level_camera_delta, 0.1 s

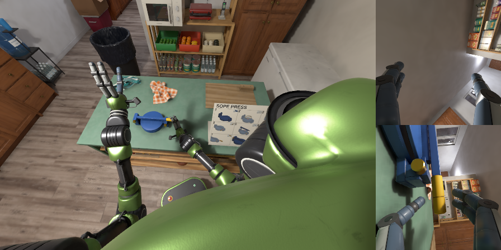R -102 748 465, -46 -5 89, 2 -100 -4, 52, tips 0 -35 145, 12 34 146, -12 34 146. L -271 283 384, -6 -76 64, -8 65 76, 126, tips 0 75 145, 12 -74 147, -12 -74 147. Base. Camera 818, 0 87 50, 100 0 0

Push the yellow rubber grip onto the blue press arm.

R500500500500500500509t500496500i500504500m500504500 L500500500i500500500m500500500 B500500500
